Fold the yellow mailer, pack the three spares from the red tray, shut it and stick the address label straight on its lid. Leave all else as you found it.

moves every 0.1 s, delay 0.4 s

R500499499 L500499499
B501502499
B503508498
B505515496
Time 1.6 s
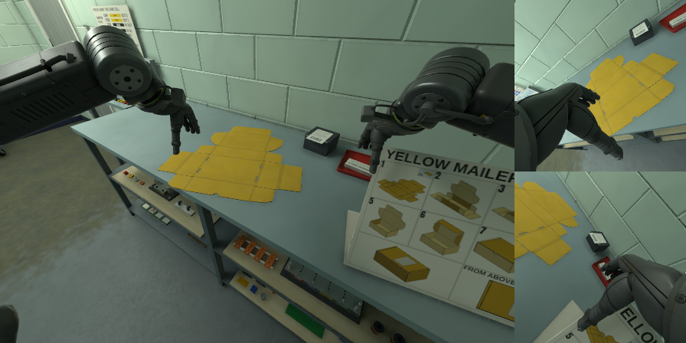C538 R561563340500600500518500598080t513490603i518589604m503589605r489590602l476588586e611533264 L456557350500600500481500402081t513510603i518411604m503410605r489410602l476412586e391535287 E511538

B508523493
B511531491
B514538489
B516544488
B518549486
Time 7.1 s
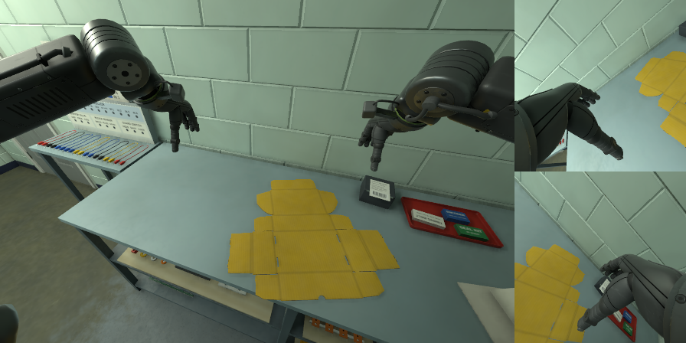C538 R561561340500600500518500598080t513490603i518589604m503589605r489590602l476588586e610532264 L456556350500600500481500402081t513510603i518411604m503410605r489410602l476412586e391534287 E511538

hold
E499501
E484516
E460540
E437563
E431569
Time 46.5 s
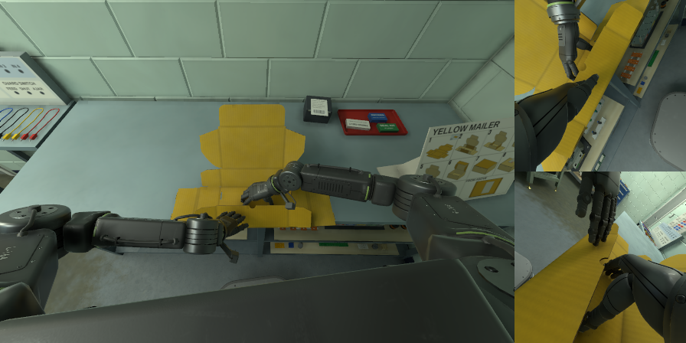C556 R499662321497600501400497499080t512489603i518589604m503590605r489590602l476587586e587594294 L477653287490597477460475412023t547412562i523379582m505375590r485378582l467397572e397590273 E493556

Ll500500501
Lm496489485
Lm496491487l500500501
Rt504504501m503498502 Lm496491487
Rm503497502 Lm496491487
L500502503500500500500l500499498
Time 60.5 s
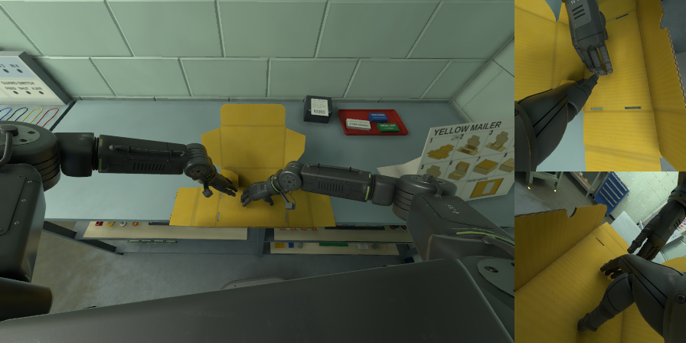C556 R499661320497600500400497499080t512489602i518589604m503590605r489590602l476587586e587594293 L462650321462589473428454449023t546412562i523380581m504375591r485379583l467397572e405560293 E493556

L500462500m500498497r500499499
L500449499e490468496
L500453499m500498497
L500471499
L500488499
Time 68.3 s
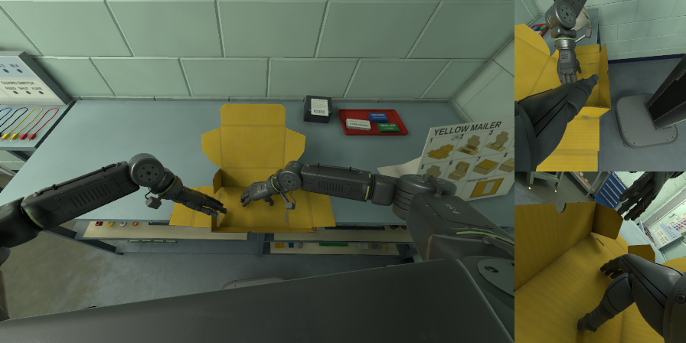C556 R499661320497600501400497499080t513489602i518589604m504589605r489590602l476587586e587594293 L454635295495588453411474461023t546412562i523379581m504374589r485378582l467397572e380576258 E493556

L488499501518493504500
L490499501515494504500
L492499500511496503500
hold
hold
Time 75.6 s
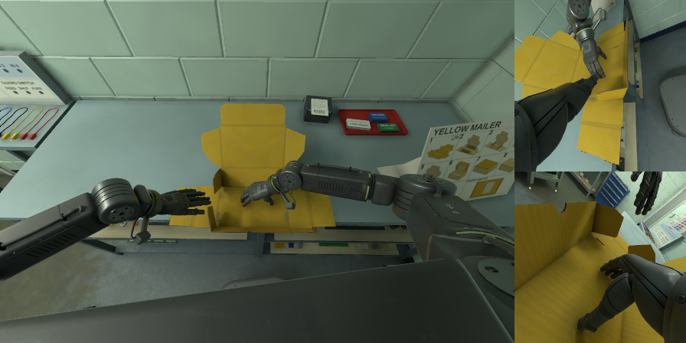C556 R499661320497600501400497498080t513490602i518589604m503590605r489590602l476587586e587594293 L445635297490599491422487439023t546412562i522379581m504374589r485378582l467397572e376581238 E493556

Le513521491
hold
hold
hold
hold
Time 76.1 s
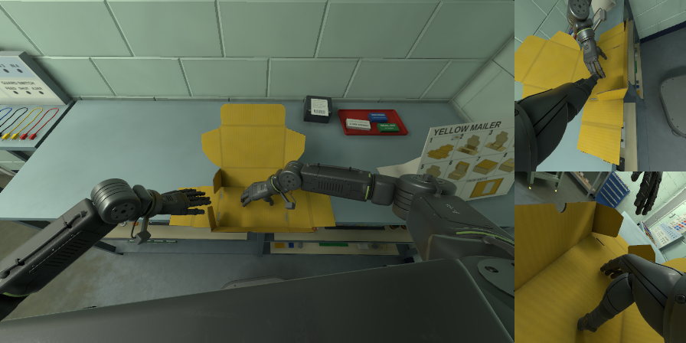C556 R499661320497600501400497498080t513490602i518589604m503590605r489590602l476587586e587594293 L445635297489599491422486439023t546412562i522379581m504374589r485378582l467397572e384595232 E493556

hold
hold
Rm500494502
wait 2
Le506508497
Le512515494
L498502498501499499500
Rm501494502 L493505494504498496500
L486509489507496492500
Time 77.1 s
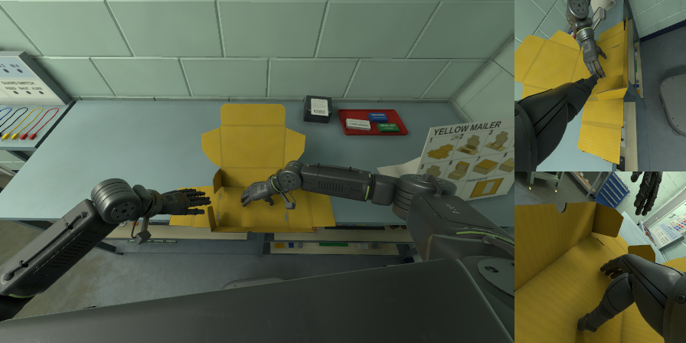C556 R499661320497600501400497498080t513490602i518589604m503590605r489590602l476587586e587594293 L445635298489599492422486439023t546412562i522379581m504374589r485378582l467397572e384596231 E493556

L479513483510494488500
L475516480512493486500
L474518478513491486500
L475523476512489488500
L478533471510485492500e512487449
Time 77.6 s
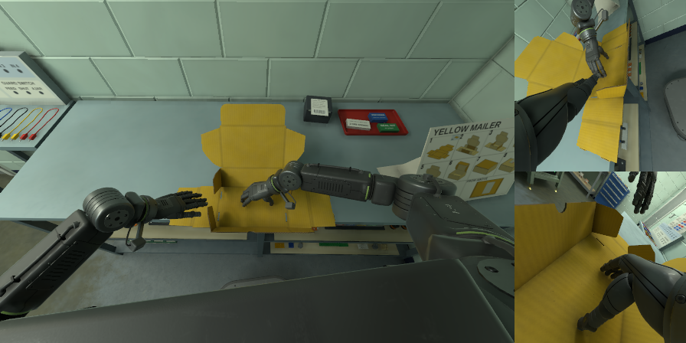C556 R499661320497600501400497498080t513490602i518589604m503590605r489590602l476587586e587594293 L440638294500600500424500434023t546412562i522379581m504374589r485378582l467397572e383593220 E493556

L480542466507481496500
L482548463504478498500
L485550464503479498500
Rm501494501 L489552472503482498500
L494552482503487499500
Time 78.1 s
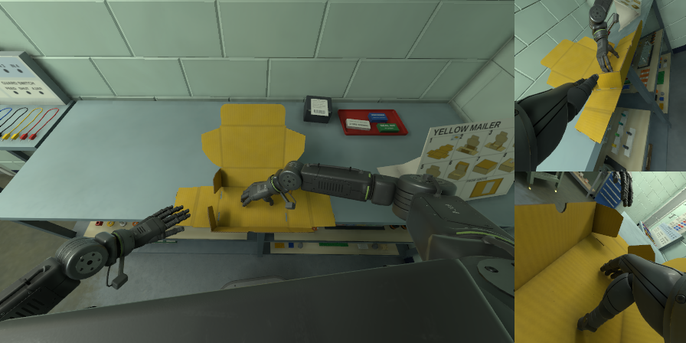C556 R499661320497600501400497498080t513490602i518589604m503590605r489590602l476587586e587594293 L432649284513598516438520424023t546412562i522379581m504374589r485378582l467397572e384583198 E493556

L498549491502492500500
L501540502501495500500
L501525516
L501510526
L500496528
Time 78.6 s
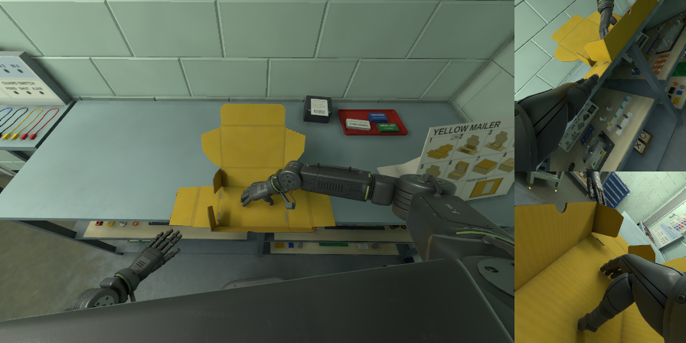C556 R499661320497600501400497498080t513490602i518589604m503590605r489590602l476587586e587594293 L427673274511597524460526412023t546412562i522379581m504374589r485378582l467397572e392588190 E493556

L499484523500502500500
Rm501494502 L496470516500507501500e484488509
L494460512499513501500e464468521
L496456510498519501500e449450538
L498458510498521501500e447441553
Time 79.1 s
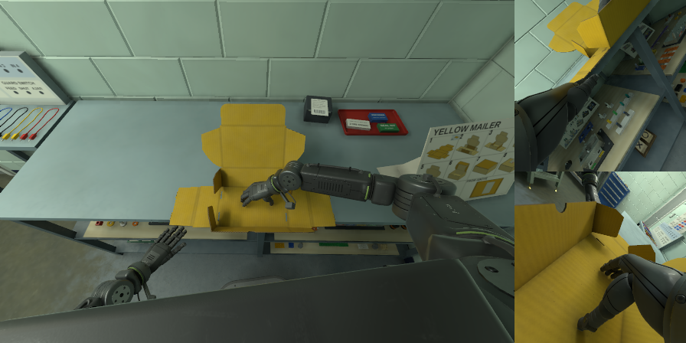C556 R499661320497600501400497498080t513490602i518589604m503590605r489590602l476587586e587594293 L427675283511597524461526412023t546412562i522379581m504374589r485378582l467397572e395596195 E493556

L500462510497522501500e457444553
L502466510497522502500i500498498e473459540
L506468511497522502500
L510470511497522503500i500497497
L511473512497522503500i500496496
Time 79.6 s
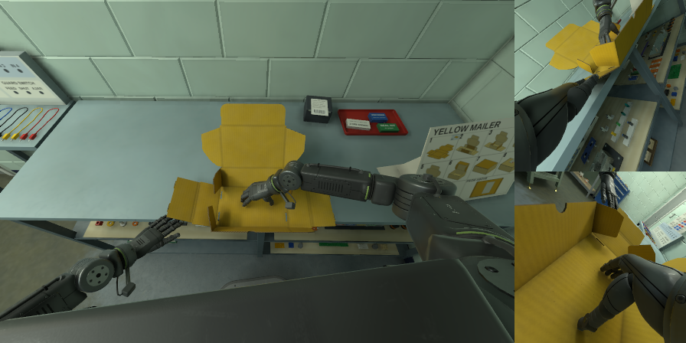C556 R500661320497600501400497498080t513490602i518589604m503590605r489590602l476587586e587594293 L426658287514597518439523424022t546412562i523382583m504374589r485378582l467397572e377577210 E493556

L511476513497522504500
L511480514497522505500i500497496
L511482515497521506500i500499499
L512484515497521506500i500501500
L513485517497521505500i500501501
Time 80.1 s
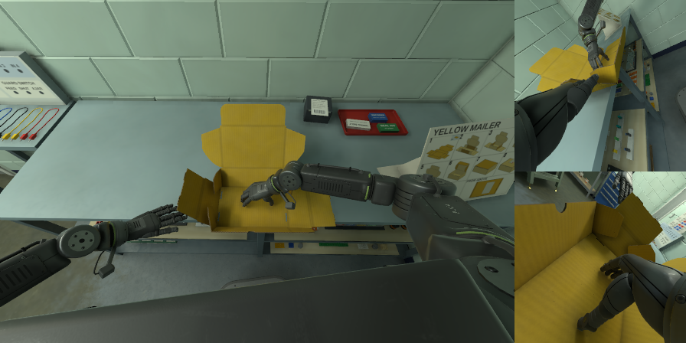C556 R499662320497600501400497498080t513490602i518589604m503590605r489590602l476587586e587594293 L429645292513599508415515450024t546412562i522379581m504374589r485378582l467397572e374573219 E493556

L515486518498522505500i500499498
L518488519499520505500m500496495
L520491519500516504500i500499499
L519494516500511502500m500496494e512515530
L513497510m499496493
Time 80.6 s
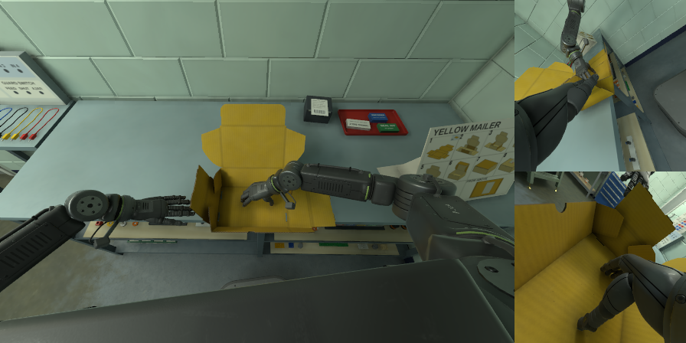C556 R499662320497600501400497498080t513490602i518589604m504590605r489590602l476587586e587594293 L434639299506600501402506480023t546412562i522380581m504375590r485378582l467397572e378584229 E493556

L507498505500503500500i500501501m499496493
Lm499496493
Lm500496493
Lm500496493
Lm500497493
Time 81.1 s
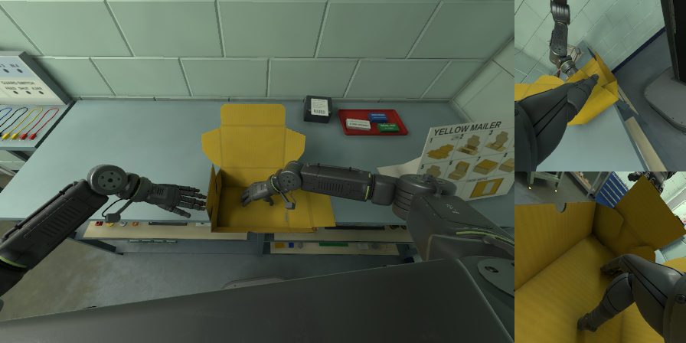C556 R499661320497600501400497498080t513490602i518589604m504590605r489590602l476587586e587594293 L440637304503600500400503494024t546412562i522379581m504373588r485378582l467397572e382590239 E493556

Lm500498498
Lt504502502i500501502m500501501
Rm500494502 Lt516518511i498508509m500506507r500502503
Lt517542526i497516514m500519514r502509509l502503503
Lt498564536i496523517m500524514r503515513l504506507
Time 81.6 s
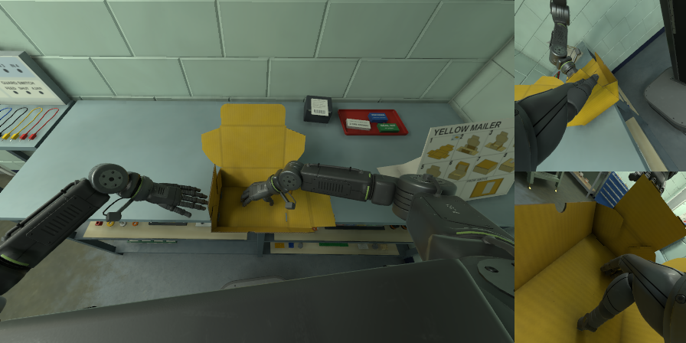C556 R499661320497600501400497498080t513490602i518589604m504590605r489590602l476587586e587594293 L440637304503600500400503494025t547412562i522380582m503371585r485378582l467397572e382590240 E493556

Lt462575531i497522513m500525511r504526516l507511511
Lt449560516m500520506r502516509l508513511
Lt466533504i499508504r501512506l505508507
Lt484514498m500509502r500508503l503504503
Rm500495502 Lt493506498i500502501m500506501l501501501
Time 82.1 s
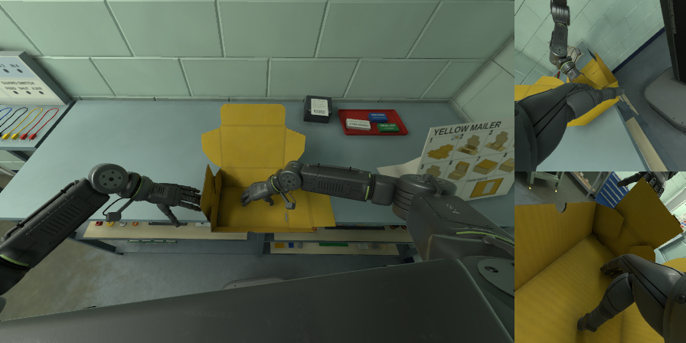C556 R499661320497600501400497498080t513490602i518589604m503590605r489590602l476587586e587594293 L440637304503600500400503494063t551475601i518403600m503396602r488395596l471403579e382590240 E493556

Lt496503499m500505501
Lm500502500
hold
Lm500499500
L497501500500498499500m500498499
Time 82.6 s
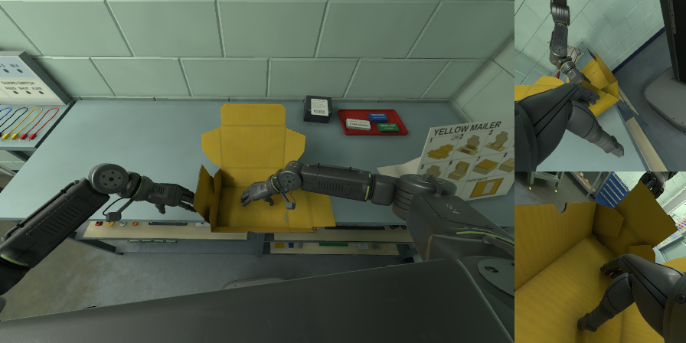C556 R499661320497600501400497498080t513490602i518589604m503590605r489590602l476587586e587594293 L440637304503600500400503494081t513510603i518411604m504414606r489410602l476412586e382590240 E493556

L492502500500495498500m500498499
L485503501500491496500m500498499
Rm501495501 L479504502501488495500m500498500
R502500497 L480504502501488495500m500498500
R502488497t503507502i500499501m501491501r500498500l500499501 L487503501501492496500
R504472499499499500500t503505501m501492501l500499500 L494503500501494497500
R509456504499498501500t499502502i500497501m500498500 L498502498501496498500
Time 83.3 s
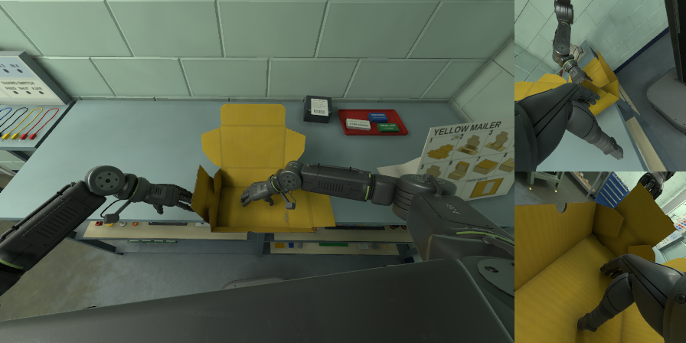C556 R499661320497600501400497498080t513490602i518589604m503590605r489590602l476587586e587594293 L437637304506600501401507487081t513510603i518411604m504412605r489410602l476412586e380589236 E493556

R518450508498496502500t497502501i500495500m499499499r500494500l500499501 L499502496501495499500
R528451513497494503500t497503501i500496500m499498499l500498501 L498502497501495499500
R537456518495491505500t498505500i500494499m500497499r500494500l500494503 L498503497501495498500
R542463521494489506500i500496499m500495500r500494500l500494503 L498503498501495498500
R547473524494488507500t500503499i500496498m500495500r500494500l500494503 L498504497501495498500
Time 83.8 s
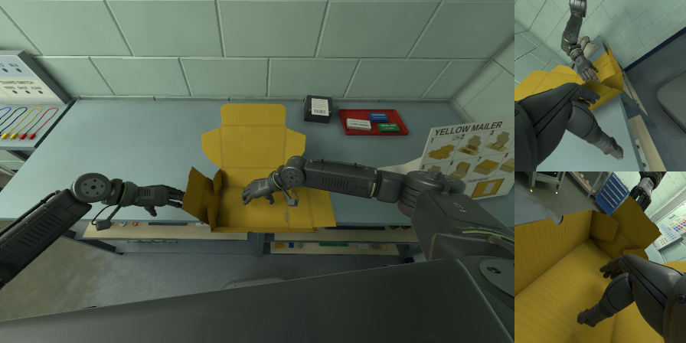C556 R501652320497600499400497497077t515495604i518585606m504583606r489588602l476586587e592589293 L432639304512599503404512476081t513510603i518411604m503411605r489410602l476412586e379586231 E493556

R551482527493487508500t500503500i500499499m500495500r500495500 L497503497501495498500
R548489525494488507500t500504500i500498500r500497500l501497501 L497503497501495498500
R539492520495490506500t500510500i500495500m500497500r500494500l500498501 L497503497501495498500
R524504511497494504500t500502500i500497500r500497500l500498501 L498503497501495498500
R510521502t500504500i500496500m500496500r500496500l500496500 L497503497501495498500
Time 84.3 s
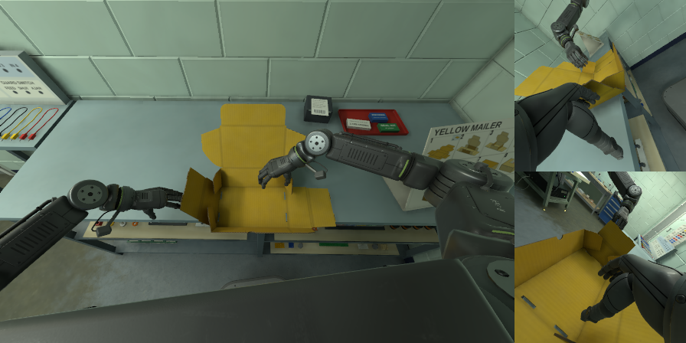C556 R517635328490599492402489484063t513501604i518576605m503577605r489577602l476578591e600581291 L431640304514599505406515468081t513510603i518411604m504411605r489410602l476412586e378585228 E493556

R499533496499501499500t500504500i500495500m500495500r500495500l500495500e492511501 L497503497501495498500
R493535493500504496500i500495500m500495500r500494500l500495500 L497504497501495498500
R492529493500506495500t500508500i500491500m500491500r500491500l500492500 L498503497501495498500
R492523494500506495500t500511500i500488500m500488500r500489500l500488500 L498503497501495498500
R494515496501505496500t500511500i500488500m500488500r500488500l500489500 L498503497501495498500
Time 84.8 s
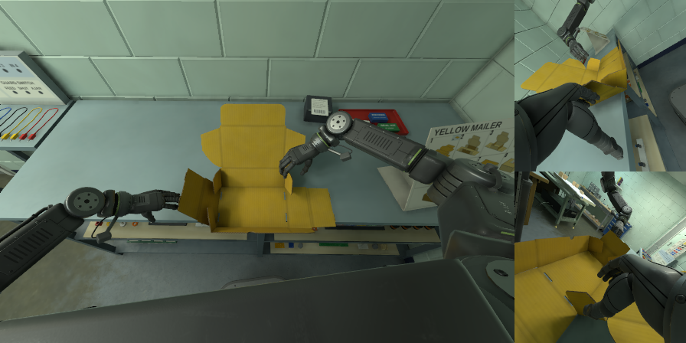C556 R529637334484597484406480474051t513507605i518571605m503572605r489571602l477573592e598583291 L430642303517598508410519462081t513510603i518411604m503411605r489410602l476412586e377584225 E493556

R497508498t500508500i500490500m500491500r500491500l500491500 L497503497501495498500
L497503498501495498500
Rt500504500i500494500m500495500r500495500l500495500 L498502498501496499500
Rt500504500i500494500m500495500r500495500l500494500 L499502498
Rt500506500i500494500m500495500r500495500l500494500
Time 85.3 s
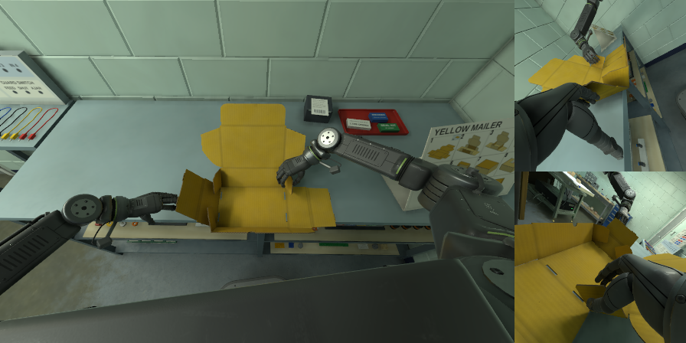C556 R526648332489598485403487481021t513522605i518554606m503556605r489555602l477557592e597585291 L429643302520597511414523455081t513510603i518411604m503410605r489410602l476412586e377583222 E493556

R499500498501502499500t500506500i500494500m500494500r500495500l500494500
R497501496504505497500t500506500i500494500m500494500r500495500l500494500
R495502494508510495500t500506499m500494499r500495500
R493503493511513493500m500497499r500496500l501496500
R491503492512515492500t501517493i499491496m500497498r500494500l501495500
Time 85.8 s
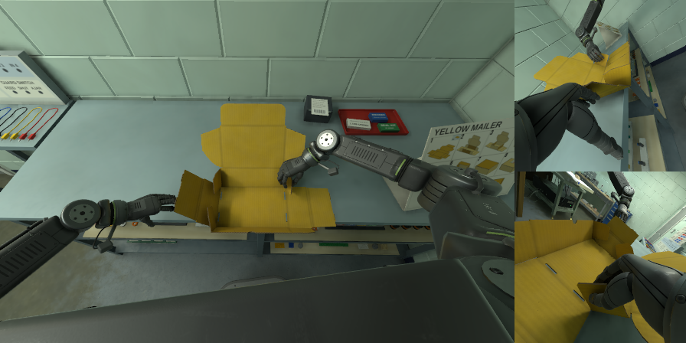C556 R526648332489598486403487482008t513527605i518547606m503549606r489548602l476549592e597585291 L428644302520597512416524452081t513510603i518411604m503410605r489410602l476412586e377583221 E493556

R490504492513516492500t504530485i498484493m501494497
R490504492513516492500t505536478i498480489m501492495
R490504492513517493500r502493497
R490504493513517494500t505536479i497479489m500492496r502493496
R490504494514518495500i497478488
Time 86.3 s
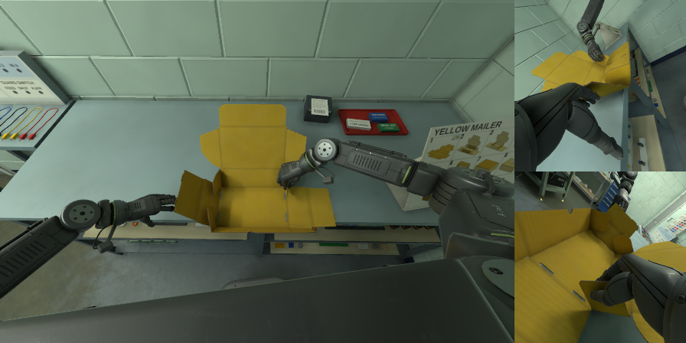C556 R524650331498600500400498497000t513531605i517542605m503542604r489541603l477542592e601583289 L428644302520597512416524452081t513510603i518411604m503410605r489410602l476412586e377583221 E493556

R491505495514518496500t504534480i497477488 L501499499
R491505496514518496500
R492504497513517496500
R493504498511515497500
R495503499508511498500
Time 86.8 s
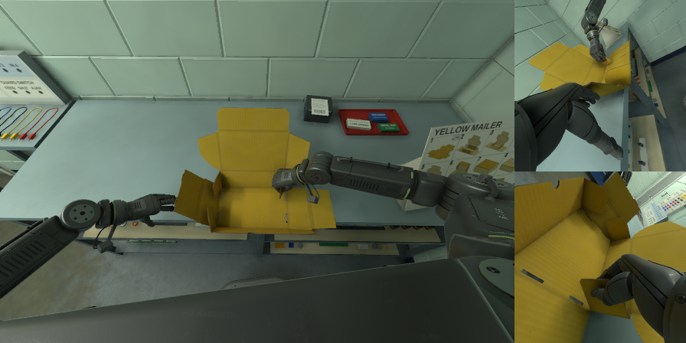C556 R520652328511598518403506523000t514534604i518544606m505542604r489539602l477540592e602587285 L428644302520597512416524452081t513510603i518411604m503410605r489410602l476412586e377583221 E493556

hold
hold
hold
Rt503534480m499491495
hold
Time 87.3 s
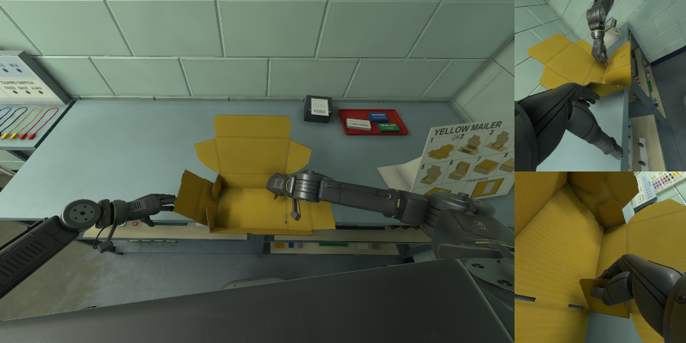C556 R517653328520593530410505544000t514533604i518543606m505542605r489540602l477540592e598596281 L428644302520597512416524452081t513510603i518411604m503410605r489410602l476412586e377583221 E493556

hold
hold
R502500500 L501499498
hold
Rm498490494
L501499499
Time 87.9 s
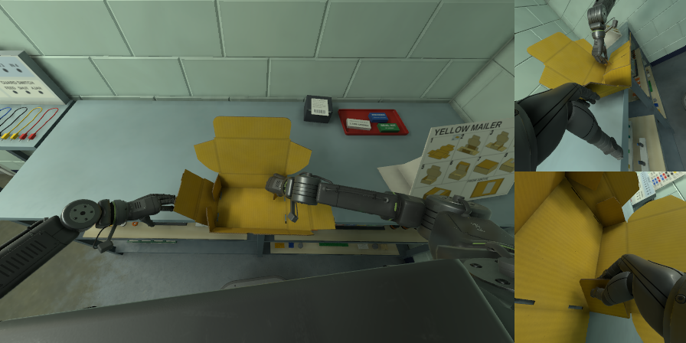C556 R517654328521593530411505545000t514533604i518543606m506542604r489539602l477540592e598596281 L428644302520597512416524452081t513510603i518411604m503410605r489410602l476412586e377583221 E493556

hold
Rm501493496r502494496
L502498500
R500500499501500500500 L508495501500500499500
R500501498502500500500m501492495r500496497 L515491502
R500502498503500500500 L522486503501500499500
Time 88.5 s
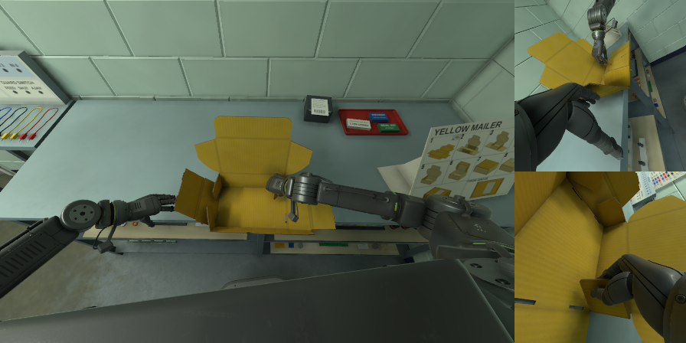C556 R517654328521593530411505545000t514533604i518543606m503541604r490539602l477540592e598596281 L428644302520597512416524452081t513510603i518411604m503410605r489410602l476412586e377582221 E493556

R501502497504500500500 L527485503501498498500
R501502497504500500500 L532488502502493497500
R501502497504500500500t502534480m498491494 L534494499502488497500
R500502498503500500500 L532496497503486496500
R500502499503500500500 L526497496503488497500
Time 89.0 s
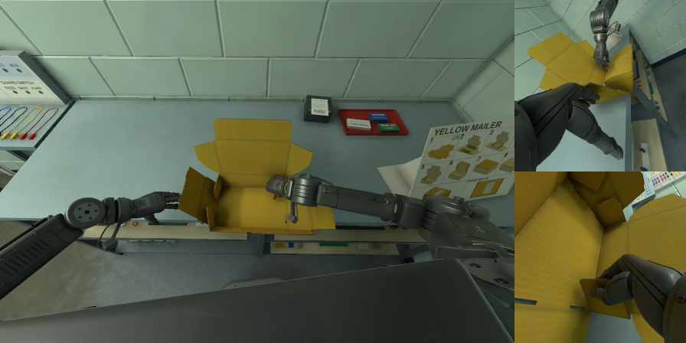C556 R517654328521592533411504545000t514533604i518543606m506542604r490539601l477540592e598597280 L434640303522597513416525451081t513510603i518411604m503410605r489410602l476412586e377583223 E493556

Rm502494496 L517498497502493497500
hold
Li501498499
Rm500492495
hold
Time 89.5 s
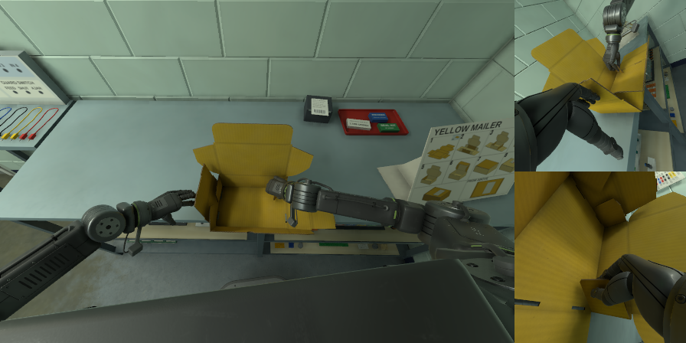C556 R517655328521590537411502545000t514533604i518543606m503542604r490539601l477540592e598598278 L447638303524595520427531439081t513510603i517412605m504410605r489410602l476412586e379587221 E493556

R500501499501500500500 Li500499500
R500505498503500500500 Li500500501
R501508497506500500500 Li500499500
R501509496508500500500 Li501498499
R501508496508500499500
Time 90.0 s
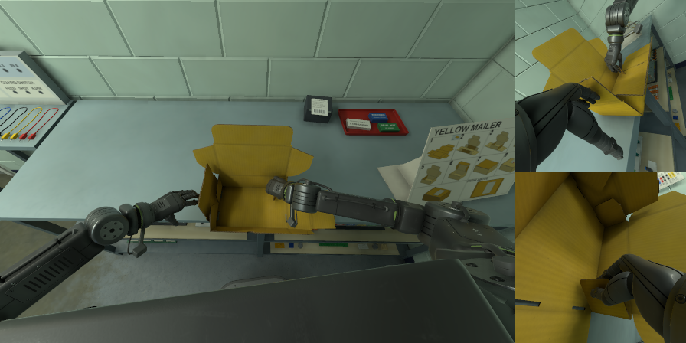C556 R517655328521590537411502546000t514533604i518543606m504542604r490539601l477540592e598598278 L447638303524595520427531439081t513510603i518411604m504410605r489410602l476412586e380587221 E493556

hold
R501507497502500500500t505535478m500493496r501498499 Li501496499
R501507498
Li500495498
hold
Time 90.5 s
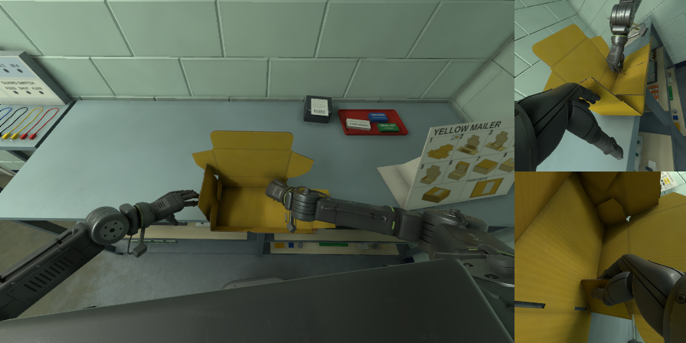C556 R517656328522586546411498546000t513533604i518543606m504542603r490539601l477540592e597601275 L447638303524595520427531439081t513510603i518413605m504410605r489410602l476412586e379587221 E493556

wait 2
Le498496502
Li501498499e492486510
Le487477516
Li501499499e486473520
Li501500500e488474519
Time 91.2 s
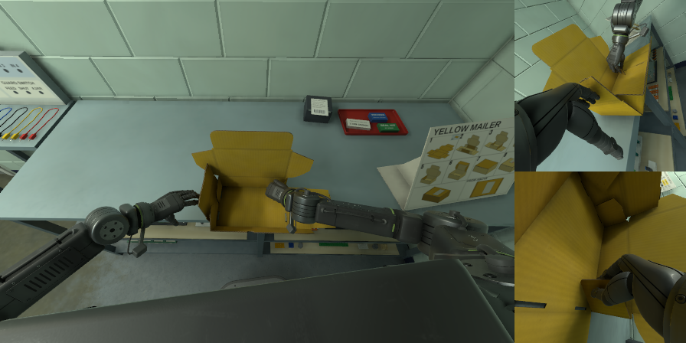C556 R517656328521586547411497546000t513533604i518543606m505542603r490540601l477540592e598601275 L447639303524595520427531439081t513510603i517411604m504410605r489410602l476412586e379587221 E493556

Li500502501e490476518
Li500503501e492479516
Li500504502e494482515
L502500499500498500500i500504501e497489510
L506502498500494500500i500504501
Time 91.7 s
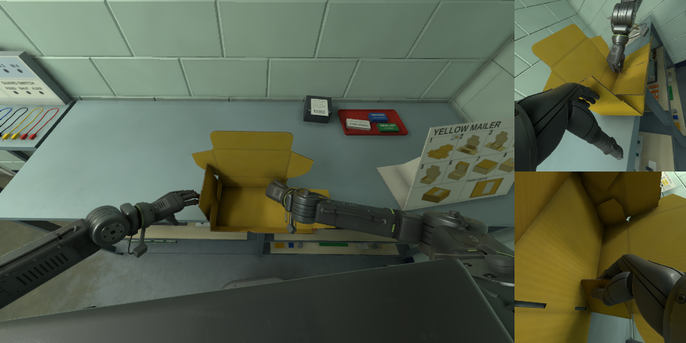C556 R517656328521586547411497546000t513533604i518543606m505542603r490540601l477540592e597601275 L447639303524595520427531439081t513510603i518411604m504410605r489410602l476412586e374577229 E493556

L512504497501489499500i500501500
L517506496502484498500i501500500
L518505496503480498500i501500500
L514504496503477499500
L511503496502476500500
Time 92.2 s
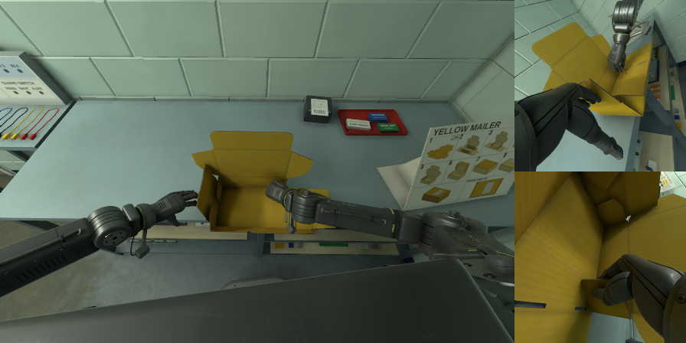C556 R517657328521586547411497546000t513533604i518543606m505542603r490540601l477540592e598601275 L449640303523595522432532434081t513510603i517418606m504410605r489410602l476412586e374576231 E493556

L509503496502475501500
L509503496502476502500
L509503496501476502500e552542464
L510503496501476502500i502498500e555538468
L510503496501476501500e560534470
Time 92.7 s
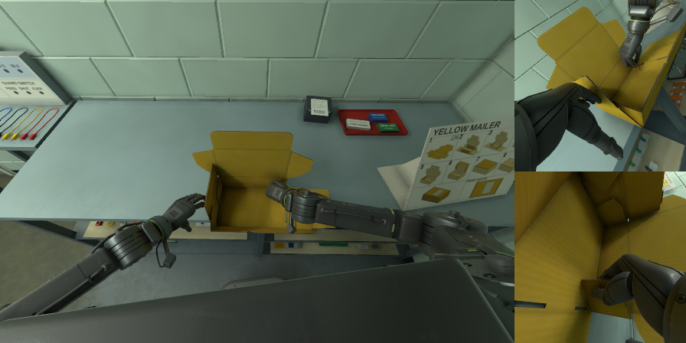C556 R517657328521586547411497546000t513533604i518543606m505542603r490540601l477540592e598601275 L455641301515594532458535416081t513510603i517420606m504410605r489410602l476412586e386596215 E493556

L510503496501476501500i502498500
L510504496501477501500
L510504497501477502500
L509504497502477502500i502498499e566512480
L508505498504477503500i502498499e557508486
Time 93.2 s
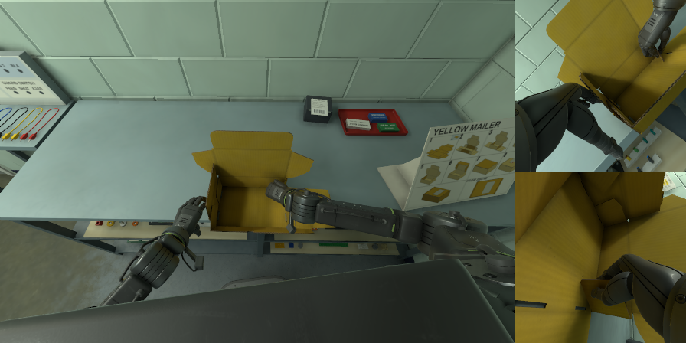C556 R517656328521586547411497546000t513533604i518543606m505542604r490540601l477540592e597601275 L458642300503593537486537408081t513510603i517418606m504410605r489410602l476412586e410612201 E493556

L506505498506478503500i502497499e546504491
L505505499507479504500e536504497
L504505500507480504500i500499500e529505503
L504503505505484503500i500501500e519507511
L505500514498495500500i499503501e501511524
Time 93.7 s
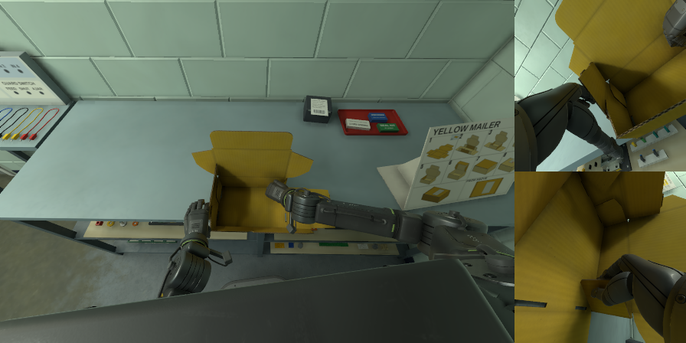C556 R517656328521586547411497546000t513533604i518543606m505542604r490540601l477540592e597601275 L461643299488591540517542411081t513510603i519415605m504410605r489410602l476412586e435617193 E493556

L506498522493504497500i499503501e487514534
L506497524492505497500i499503501e486513536
L506498520496500499500e499510528
L505499513502492502500i500501500
L505500508506487504500i500499499
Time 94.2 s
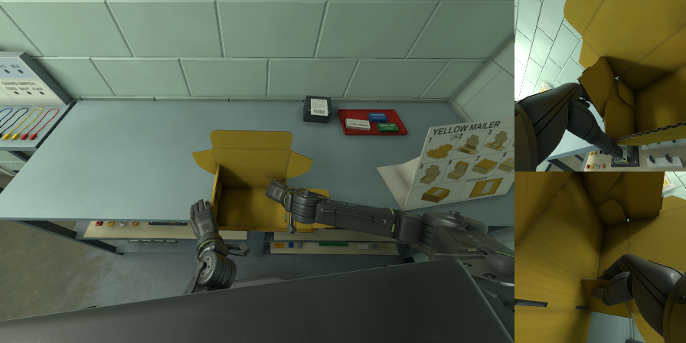C556 R517656328521586547411497546000t513533604i518543606m505542604r490540601l477540592e597601275 L463643304481590540530544416081t512511603i518416606m504410605r489410602l476412586e440621200 E493556

L505501505507486505500
L504501504506488505500i500494499
Lt501500500i500494499
hold
L500502501500499501500
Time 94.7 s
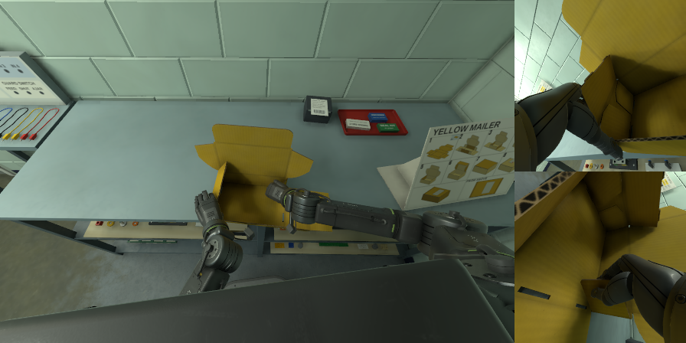C556 R517657328521586547411497546000t513533604i518543606m505542604r490540601l477540592e597601275 L465642309475587542538549421081t512510603i517417605m504410605r489410602l476412586e445624207 E493556

hold
R500508499
Lt502500500
hold
R500509499
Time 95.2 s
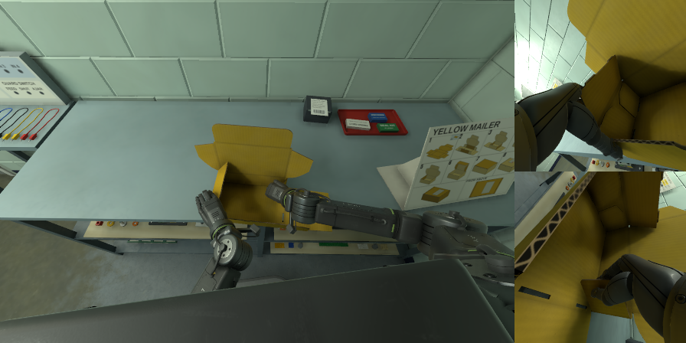C556 R517657328521586547411497546000t513533604i518543606m505542604r490540601l477540592e597601275 L465642309470585544541553426081t512511603i517411604m504410605r489410602l476412586e448624208 E493556

R500510499
R500511499
L499502501
hold
R500511499
hold
Lt500499500
hold
Lt500498500
hold
Lt500497501
Lt500497501
Lt501496501
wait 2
L498502504499501500500
